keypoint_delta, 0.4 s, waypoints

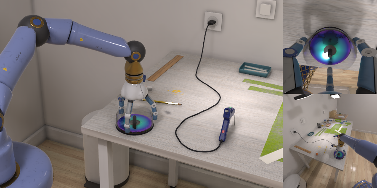R -22 824 1423, 0 100 2, 67 2 -74, 126, tips 0 -71 148, 61 36 148, -61 36 148. Camera 1614, 0 46 89, 100 0 0

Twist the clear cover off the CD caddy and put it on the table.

R499496500500502476505499524t500531502i459474498m542476498
